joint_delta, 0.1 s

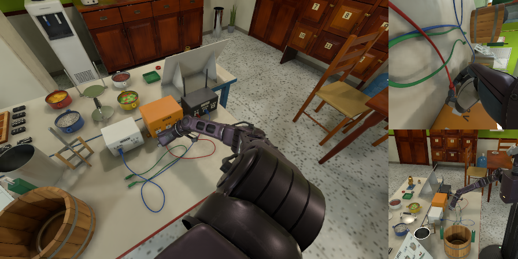R joints 14 49 -27 68 105 -38 -129, 504 -339 26, 64 -14 -75, 16 99 -5, 2, tips 15 28 91, 16 48 92, 6 38 53, -8 35 48, -18 34 43. Torso joints 751. Base. Head -52 51. Camera 98 -63 687, 39 -50 -78, -79 -61 0

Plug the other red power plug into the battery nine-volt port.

R502593432625349582747498t502518489i504482487m500500500r500501499l500500500 B500500500 E500500
